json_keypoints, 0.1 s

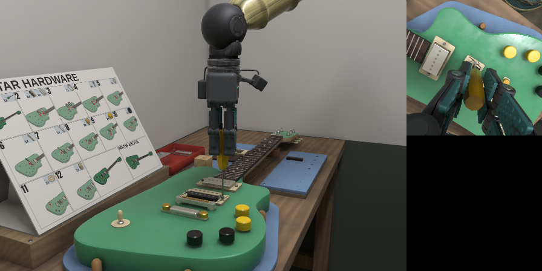R 686 -174 168, 0 0 -100, -15 99 0, 20. Base. Camera 469 568 379, 32 -92 -24, -94 -33 0
{"arm": {"points": [685.3, -174.2, 288.4, 688.6, -193.6, 168.4, 682.4, -154.1, 168.5]}, "base": [0.0, 0.0, 0.000]}

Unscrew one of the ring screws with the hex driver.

{"arm": {"points": [684.5, -172.9, 287.1, 690.5, -180.6, 167.1, 678.6, -164.5, 167.2]}}
